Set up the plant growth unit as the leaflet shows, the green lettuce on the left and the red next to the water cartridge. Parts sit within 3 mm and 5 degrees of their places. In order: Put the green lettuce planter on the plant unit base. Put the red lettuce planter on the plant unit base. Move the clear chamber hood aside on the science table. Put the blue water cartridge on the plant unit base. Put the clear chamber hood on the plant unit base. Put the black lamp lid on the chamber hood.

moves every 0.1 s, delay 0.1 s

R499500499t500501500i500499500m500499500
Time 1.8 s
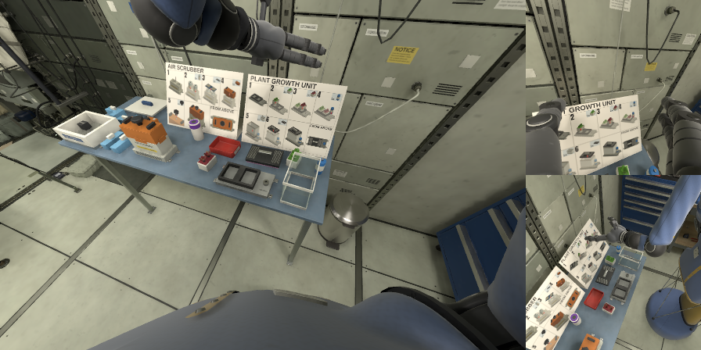C550 R520538402559535572578497437152t500408677i515590678m485590678e523428295

R501508497498500501500t500509500i500491500m500491500
R503521495494499504500t500512500i500488500m500488500
R506536494489498507500t500511499i500489499m500489499
R510549493485498509500t500508499i500490499m500490499e541505527
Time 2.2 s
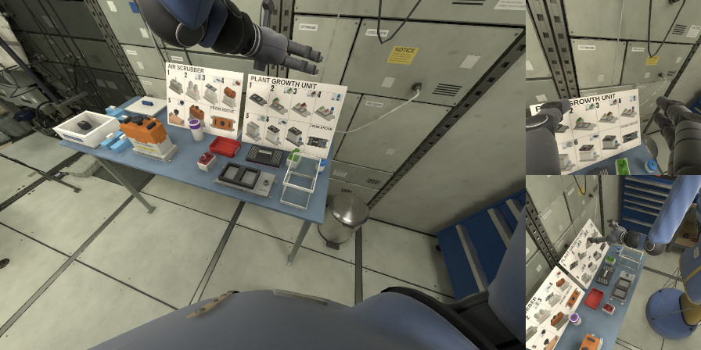C550 R521545401557542570579496439138t500418677i515580679m485580679e527428298

R512557491483498510500t500507500i500489500m500489500e547508531
R511559490482497512500t500506500i500488500m500488500e555512534
R511560490482496512500t500506500i500488500m500488500e560516536
R512560490482496512500t500507500i500488500m500488500e562522537
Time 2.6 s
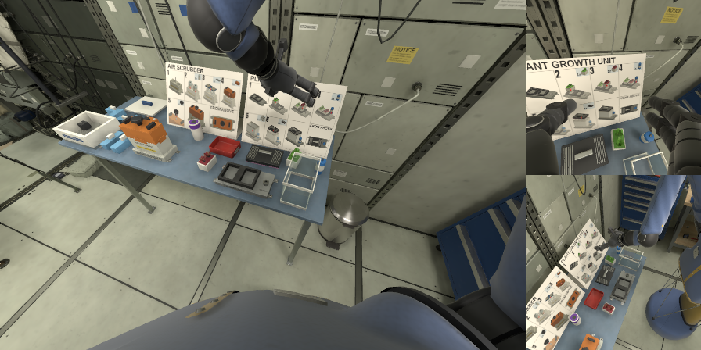C550 R526571397546567558582493443116t500427677i515566678m485566678e546432311

R512560490482497513500t500508500i500488500m500488500e564527536
R512560490482496513500t500508500i500488500m500488500e566531535
R512559491483496513500t500509500i500489500m500489500e564535532
R511556492484496513500t500509500i500495500m500495500e561539529
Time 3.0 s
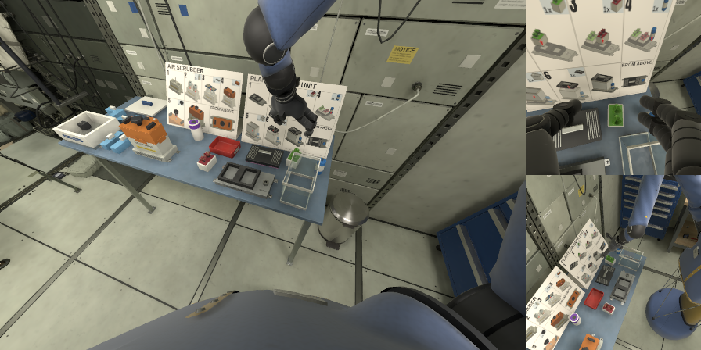C550 R531599393529587540586494450092t500437677i515551678m485551678e571443328

R509547493487496511500t500510500i500497500m500497500e557540525
R505535496491498508500t500510500e550541523
R502521499495499504500t500499500i500498500m500498500e535531516
R500508500t500507499i500492499m500492499e517514507
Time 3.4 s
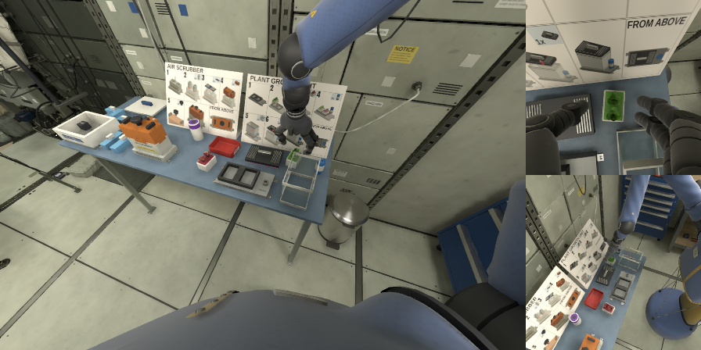C550 R534618391515596524589498454076t500448677i515547678m485547678e593460339

Rt500504500i500499500m500499500e507503501
R499500498500500500500t500510499i500494499m500494499
Rt500501500i500503500m500503500
hold
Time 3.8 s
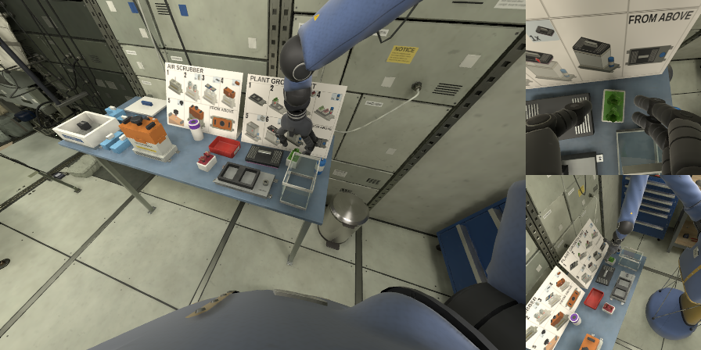C550 R535619391515596524589498454066t500454676i515542677m485542677e597464341

R499500499i500504501m500504501
hold
hold
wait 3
R498501498
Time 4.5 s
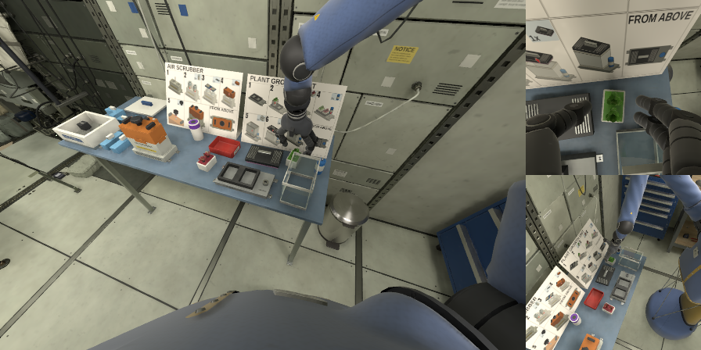C550 R535619391515596524589498454072t500452676i515546678m485546678e597464341

hold
R499500499
hold
hold
R501513501t500505500i500495500m500495500e515521512
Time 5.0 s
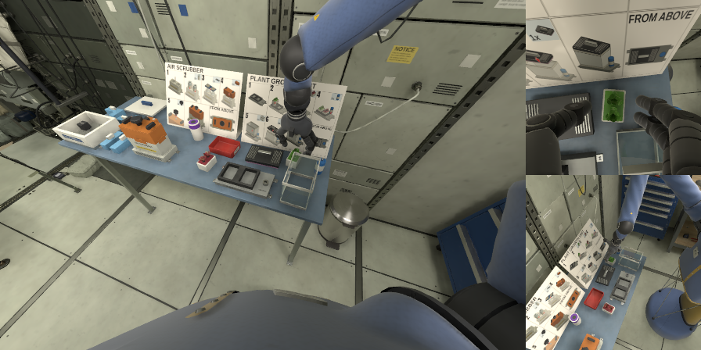C550 R534619390515596524589498454072t500452676i515546678m485546678e597464341

R503525502500501501500e526542522
R504530503t500505500i500495500m500495500e526546522
R502525503t500505500i500495500m500495500e518539518
R500513501t500505500i500495500m500495500e510521509
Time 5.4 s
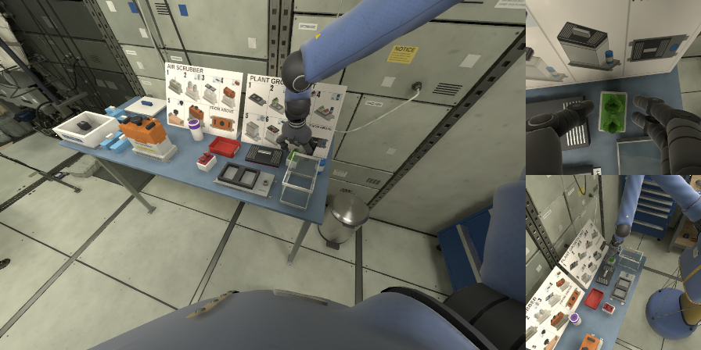C550 R536629392514596523589498454062t500457676i515542678m485542678e604477348

R499503499t500505500i500495500m500495500e505507502
Rt500505500i500495500m500495500
Rt500505500i500494500m500494500
Rt500505500i500494500m500494500
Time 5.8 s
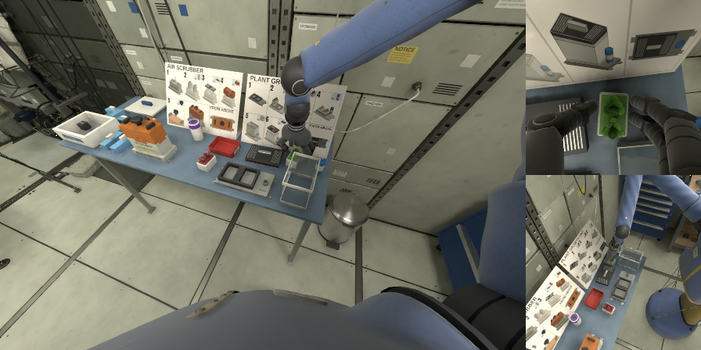C550 R536631392514596524589498454050t500463676i515536678m485536678e607483351

Rt500499500i500499500m500494500
Rt500506499i500495499m500495499
Rt500513496i500490497m500491497
Rt500520494i500486496m500488496
Rt500518495
Rt500518495m500486496
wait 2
R499488499e514507498
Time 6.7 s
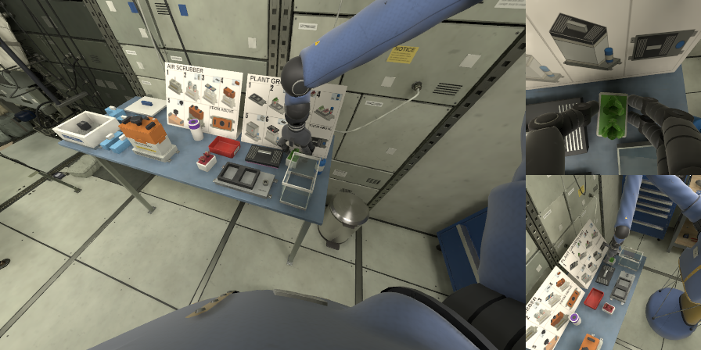C550 R536631392514596524589498454044t500466676i515533678m485532678e607483351

R499474499e520504493
R499463498500499500500
R495456497
R485455495500498499500
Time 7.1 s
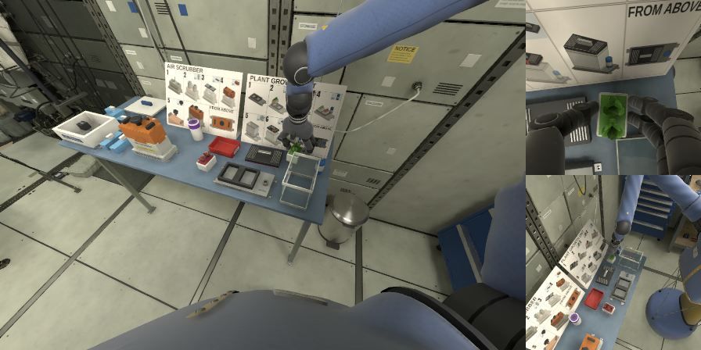C550 R536621392513596524589499454044t500466676i515533678m485532678e612482347

R474460492500497499500e485474489
R461474488500497500500e472479498
R452489484500497500500e463488508
R447503483500497500500e455496514
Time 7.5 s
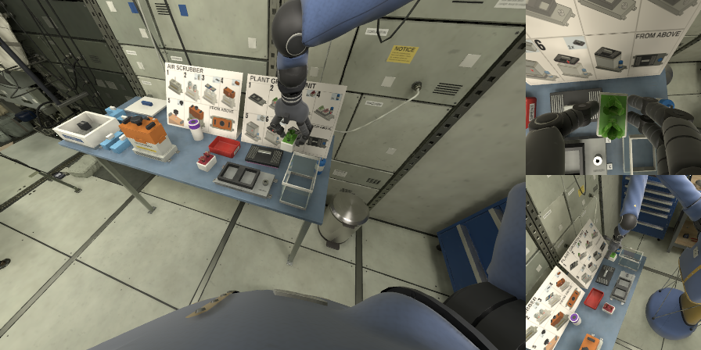C550 R525604389513596525591499458044t500466676i515533678m485532678e606471344

R446511482499497500500
R446514481499497500500
R445514481500497500500e449506516
R445514481500497500500e448506513
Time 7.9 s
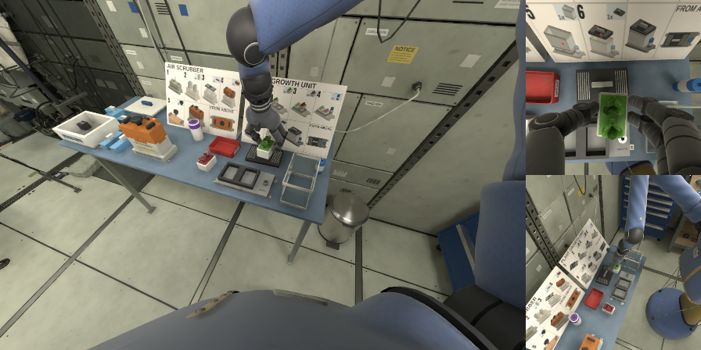C550 R502607381512596525592498462044t500466676i515533678m485532678e584470350

R445514481500497501500e451508511
R449514483500498501500e454509509
R455513485500498501500e457509506
R467514489500498501500
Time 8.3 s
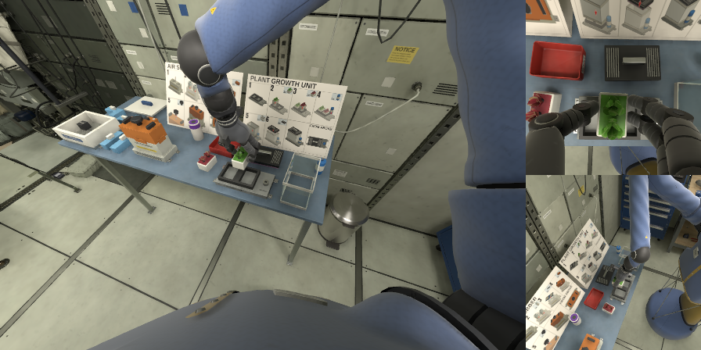C550 R478613373512596525594498465044t500466676i515533678m485532678e559474355

R480515492500498501500
R492510496
R498503499
hold
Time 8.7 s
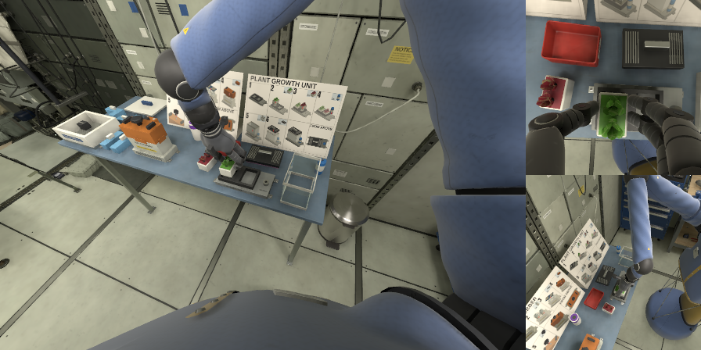C550 R469619370511596525595498467044t500466676i515533678m485532678e549477357

hold
hold
hold
hold
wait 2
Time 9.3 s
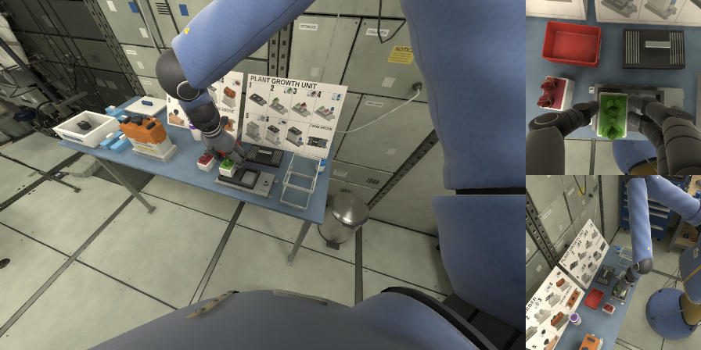C550 R469619370510596526595499467044t500466676i515533678m485532678e549478357

R499501499
R499502499500500499500
R499503499
R499504499
R499505499
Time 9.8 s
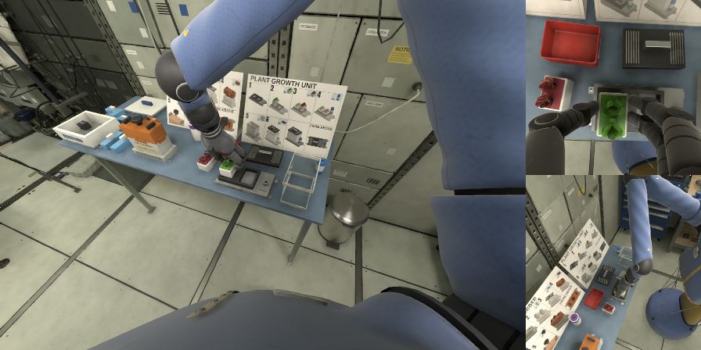C550 R469620370511596525595498467044t500466676i515533678m485532678e549478358

R499506499
R499505499
R499505499
R499505499
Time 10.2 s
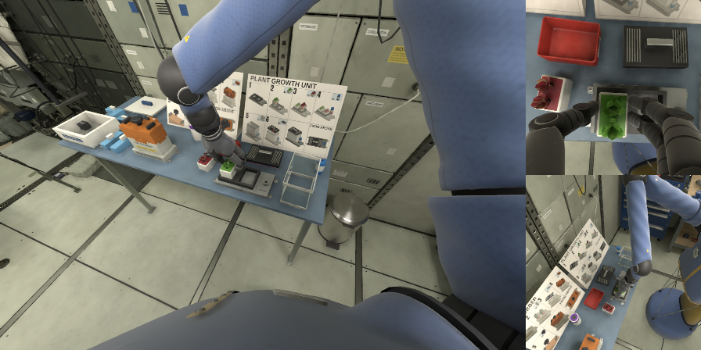C550 R469622370511596525595498467044t500466676i515533678m485533678e548479358

R499505499
R499505499
R499505499
R499505499
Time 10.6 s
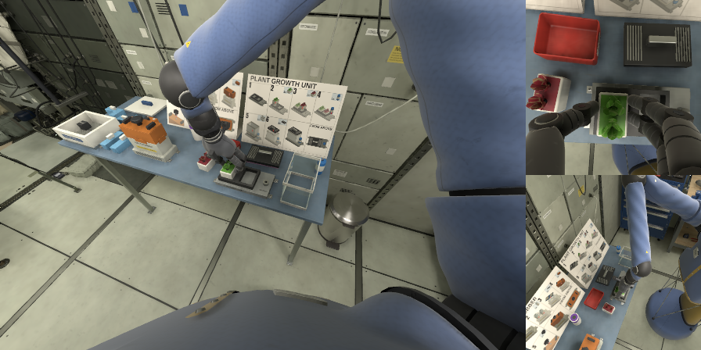C550 R469624370511596525595498468044t500466676i515533678m485532678e547481359

R499505499
R499504499
hold
R499500499
hold
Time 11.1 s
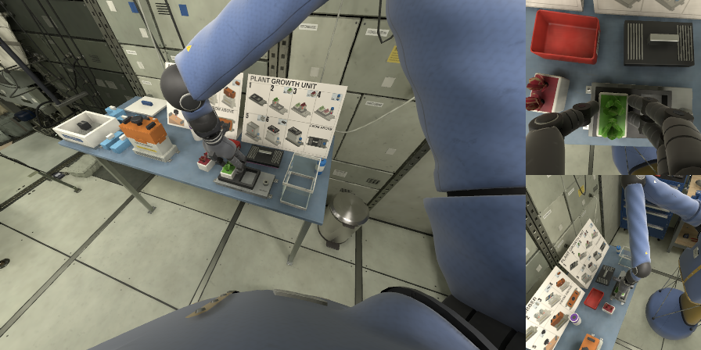C550 R469626370511596525595498468044t500466676i515533678m485532678e547482360

hold
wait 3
R499501499t500509498i500493499m500493499
R499502499t500499500i500499500m500499500
Rt500499500i500502500m500502500
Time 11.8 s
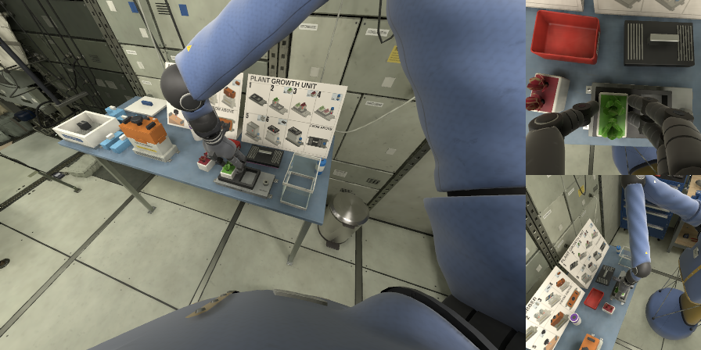C550 R469626370511596525595498468045t500465676i515533678m485533678e547482360

Rt500498500i500503500m500503500
Rt500497500i500504500m500504500
Rt500492500i500508500m500509500
Rt500491500i500509500m500512501
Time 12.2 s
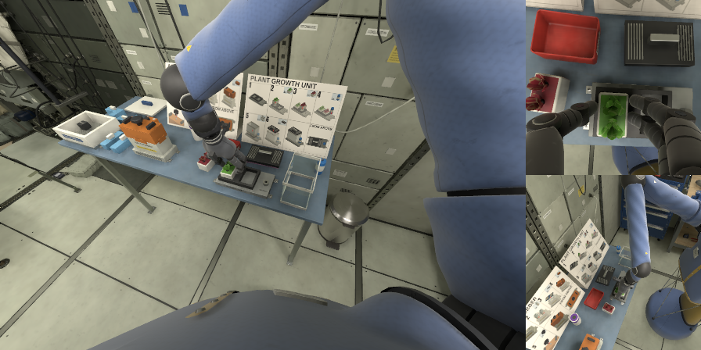C550 R469626370511596525595498468051t500462676i515536678m485535677e547482360

Rt500494500m500513501
Rm500511501
R499496499500503502500t500494500i500506500m500514500
R499486498500509504500t500487500i500513500m500521499
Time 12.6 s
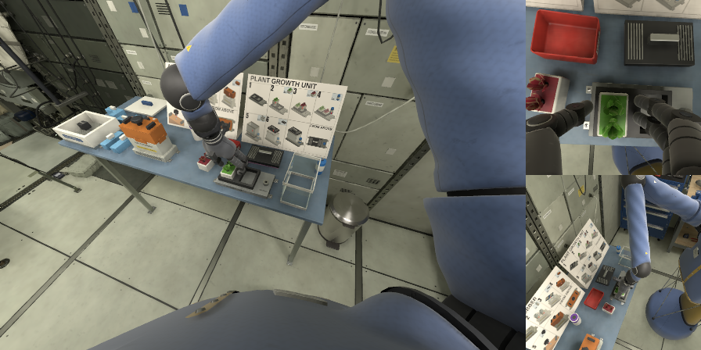C550 R469625370511596525594498467068t500455676i515544678m485547678e547482360

R498476497500516507500m500512500
R495468497499523511500t500492500m500503500
R491468499498528513500m500496500
R487474503498530513500m500496500e524499499
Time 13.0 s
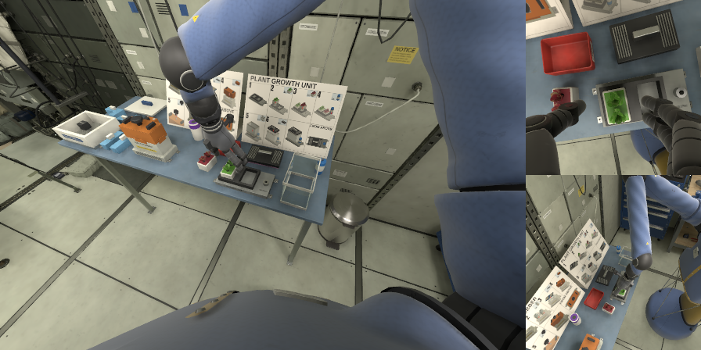C550 R467614369504597522580510441093t500442676i515556678m485560678e556480359

R483484507497530513500i500501500e517506503
R479495511496530513500
R477502514495531512500
R476506515495531512500
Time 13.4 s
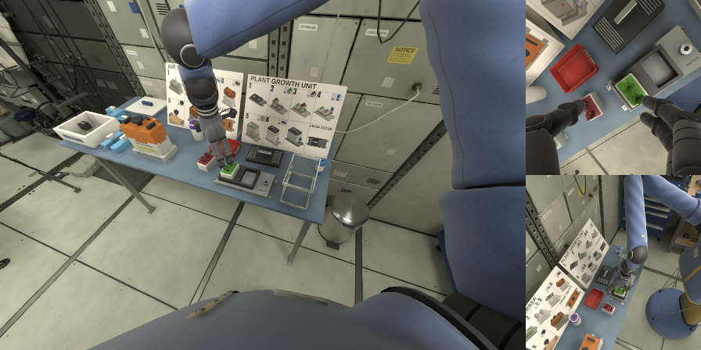C550 R459608373494598517542518411093t500441676i515557678m485558678e564483361

R475506515494530512500
R476506514493530512500e506527512
R477509513493530511500e505527511
R480514511493528510500e506531512
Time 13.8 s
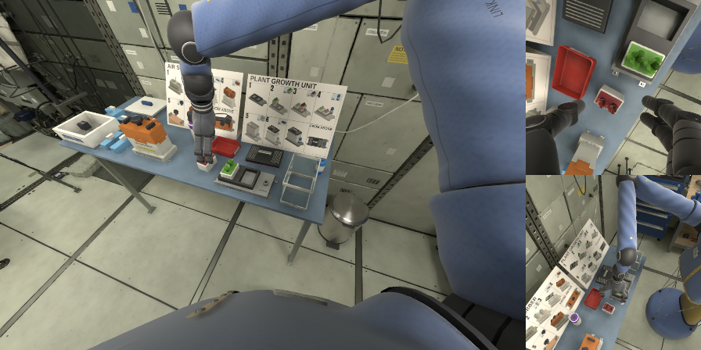C550 R448611380484598512493511401093t500441676i515557678m485558678e565494366

R485518509493524509500e508533512
R490519505495519508500e509530510
R494516502497512505500e508520506
Re504508502
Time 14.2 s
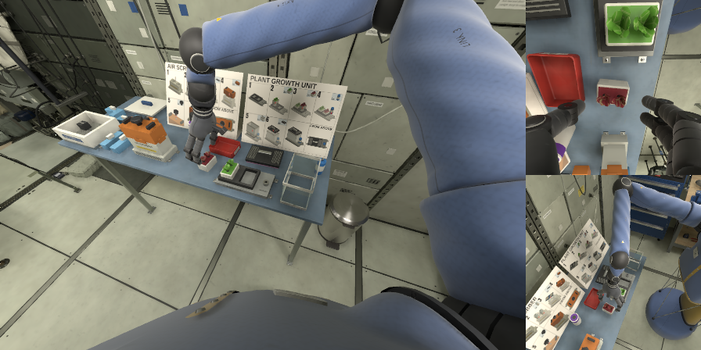C550 R442618383476597509459499409093t500441676i515557678m485558678e567508371

hold
R499501498500500500500
hold
hold
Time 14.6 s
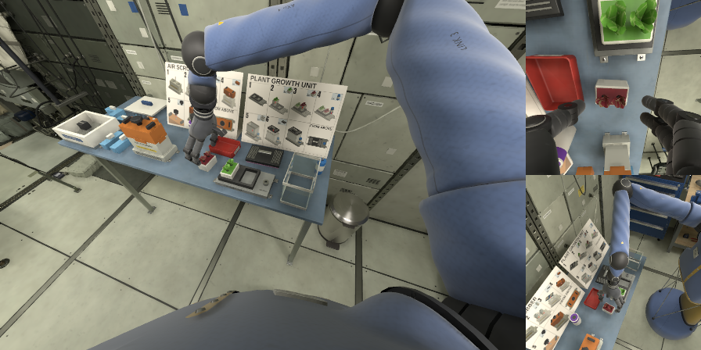C550 R442619384475596509457498410093t500441676i515557678m485558678e568509372

hold
hold
R498513500501500500500t500505500i500495500m500494500
R496525502
R495529502i500495500
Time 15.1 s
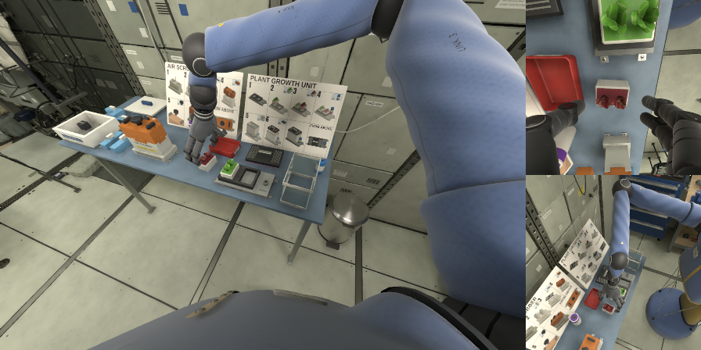C550 R442621384475596510457498410091t500442676i515556678m485557678e567511372

R495524501t500505500i500495500m500495500
R498514500t500505500i500495500m500495500
Rt500505500i500495500m500495500
Rt500505500i500495500m500495500
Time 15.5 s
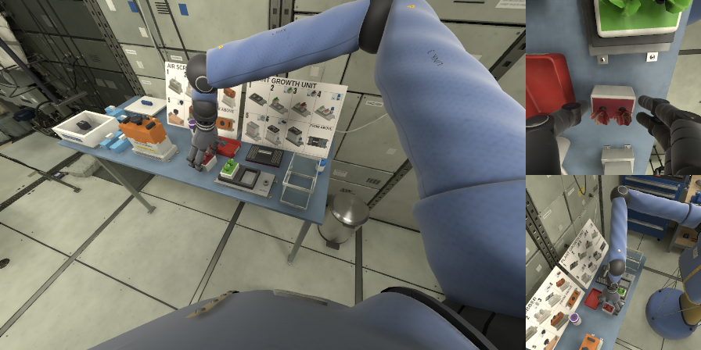C550 R440631385475596510457498410078t500449676i515550678m485550678e565518374

Rt500505500i500495500m500495500
Rt500505500i500495500m500495500
Rt500499500i500495500m500495500
R499501499t500506499i500495499
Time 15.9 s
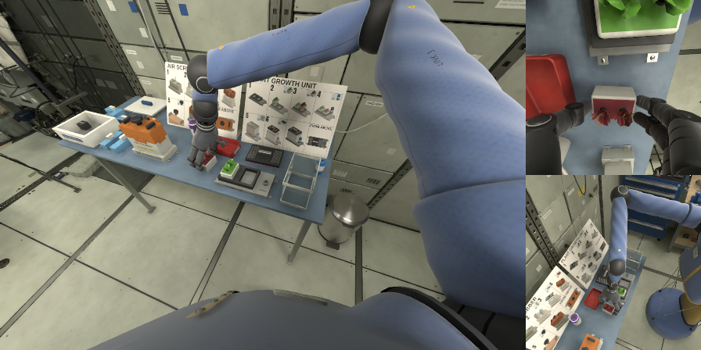C550 R441631385475596510457498410069t500453677i515545678m485545678e565518374

Rt500514498i500491499m500491499
Rt500521496i500488498m500488498
Rt500519497i500488498
Rt500520497i500485498m500485498
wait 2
R500489498
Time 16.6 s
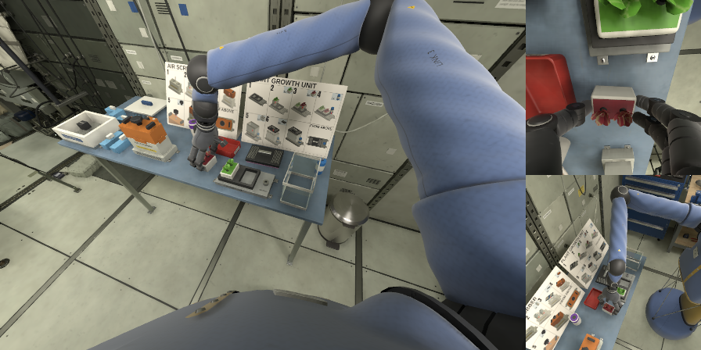C550 R441631385475596510457498410066t500455676i515544678m485544678e565518374

R502476497500499500500e507482495
R509465495500498500500e514474492
R516460491500498500500
R526463485500498500500
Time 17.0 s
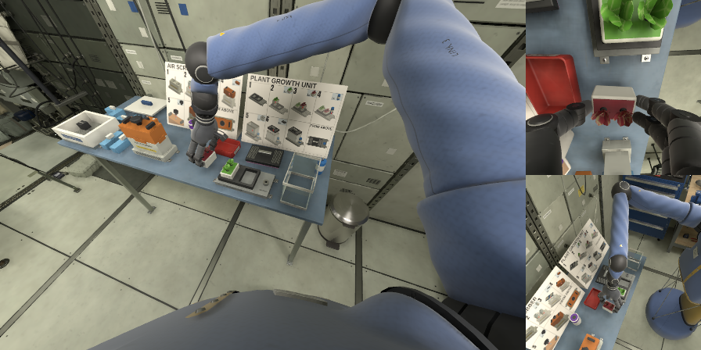C550 R443622384475596510458498409066t500455677i515544678m485544678e569511372

R535469481500498500500
R542477478500497500500e544484486
R546485475e547487485
R546490475499498499500e548493485
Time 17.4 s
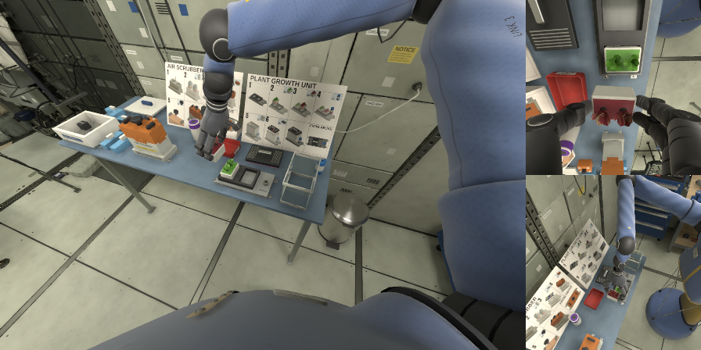C550 R458607376474596510462499408066t500455677i515544678m485544678e586502367

R545495476499497499500e546498485
R541503478499497499500e542503486
R535512480499498499500e537508489
R525523485499498499500e526516496
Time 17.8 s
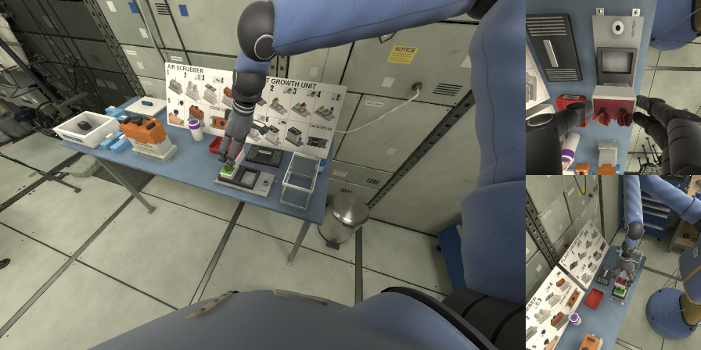C550 R478605366473596509465499406066t500455677i515544678m485544678e605501361

R516528490e517519501
R508528494499499499500e509517503
R503523497e505514503
R501513498500499500500e504508501
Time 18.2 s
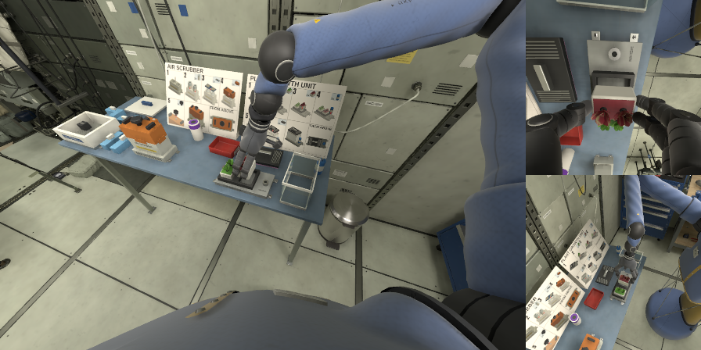C550 R486616362474596507467498406066t500455677i515544678m485544678e612508360

hold
hold
hold
hold
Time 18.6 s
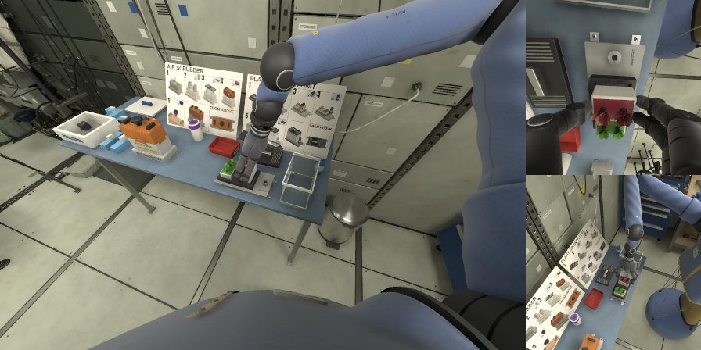C550 R486619361474596507468498405066t500455677i515544678m485544678e613510361

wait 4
R499501499
R500502500501500500500
R500503500
R500504499
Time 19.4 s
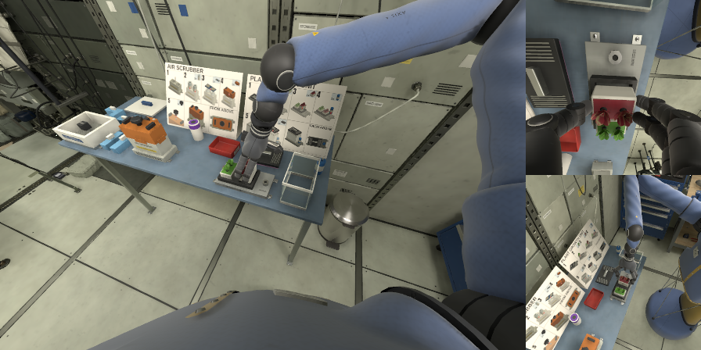C550 R487620362473596508468499405066t500455677i515544678m485544678e613510361

R499505499
R499505499
R499505499
R499505499
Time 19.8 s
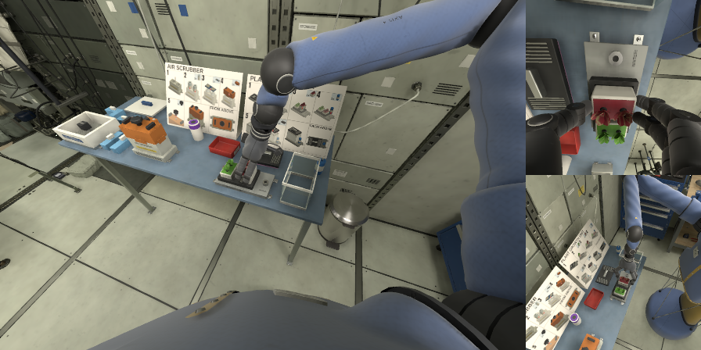C550 R487622362473596508468499405066t500455677i515544678m485544678e613512361

R499505499
R499505499
R499505499
R499505499
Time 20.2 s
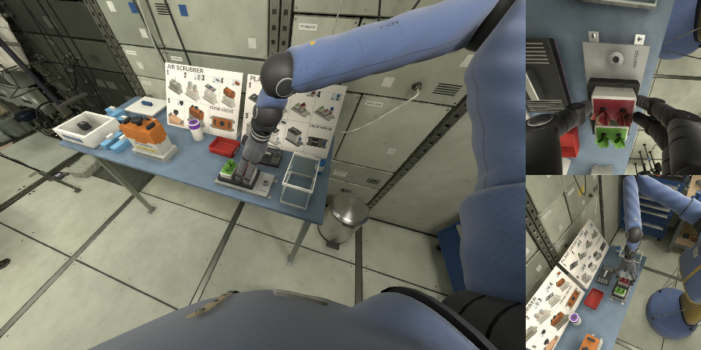C550 R487624362473596508468499405066t500455677i515544678m485544678e612513362

R499505499
R499505499
R499504499
hold
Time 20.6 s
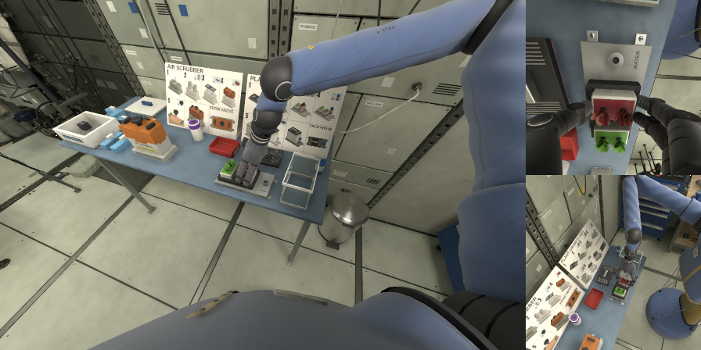C550 R487626362473596508468498405066t500455677i515544678m485544678e612515363

hold
R500502499t500509499i500492499m500492499
R500503499t500501500i500499500m500499500
Rt500499500i500501500m500502500
Rt500497500i500503500m500503500
Rt500496500i500504500m500504500
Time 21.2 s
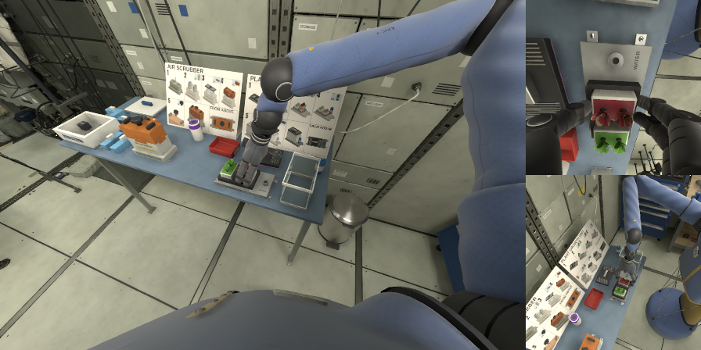C550 R487626362473596508468498405070t500453677i515546678m485546678e612515363

Rt500492500i500508500m500508500
Rt500491500i500511500m500508500
Ri500507500
hold
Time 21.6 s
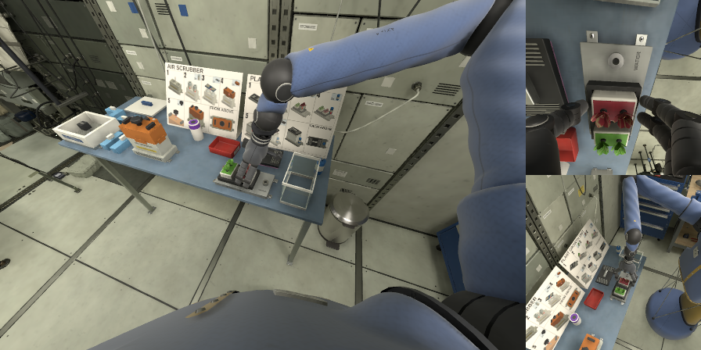C550 R487627362473596508468499405086t500445677i515555678m485554678e612515363

R500496499500502500500t500494500i500505500m500506500
R502485498499508499500t500487500i500513500m500514500
R505472497497514498500t500486500i500514500m500515500e503476491
R511462496496520497500e506469487
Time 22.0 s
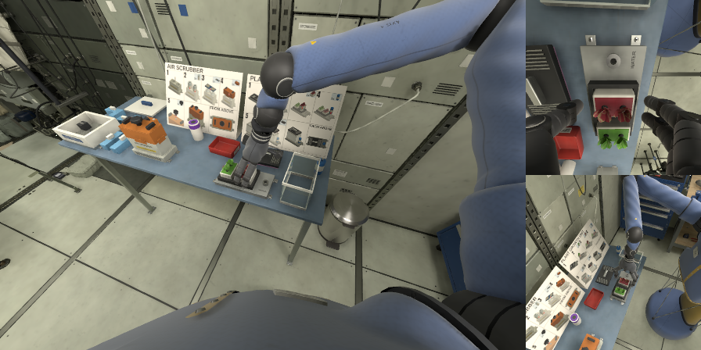C550 R488622361475596509460498408106t500435677i515564679m485563678e612513362

R518459494495526497500e510467483
R525465492494529496500t500498500e514471482
R531473491494531496500e517478481
R536482490495531496500e521484481
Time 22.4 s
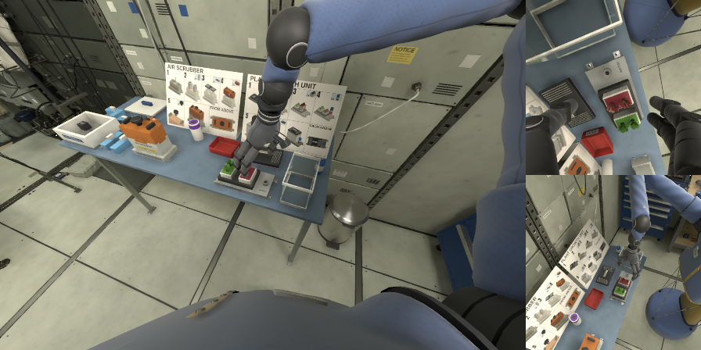C550 R497605359482598510427494432119t500428677i515570678m485570678e616499355

R539487489496531496500e523487481
R540489488497531496500e523488480
R540489488497531496500e522489479
R540488489498532496500e523490479
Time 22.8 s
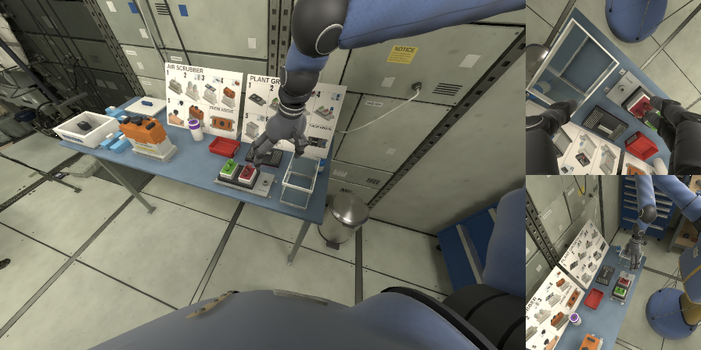C550 R515599354491599511404494474120t500428677i515570678m485570678e626493347

R538491490499531496500e519484477
R532499491499529496500e510470474
R524506492500526496500e500464476
R514512496500520497500e493472485
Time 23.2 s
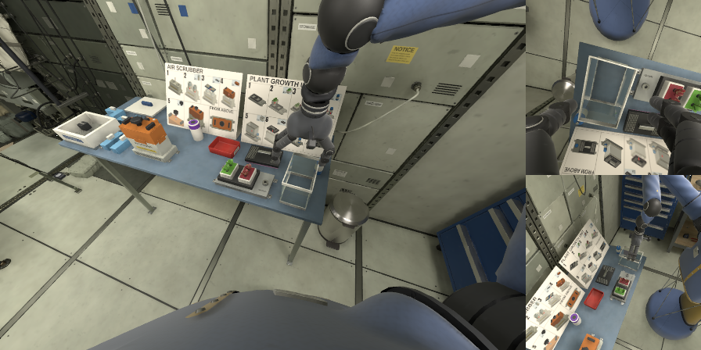C550 R531597351501599511402498520120t500428677i515570678m485570678e633485337

R507514499500512498500e493484493
R503509500500505499500e497494497
hold
hold
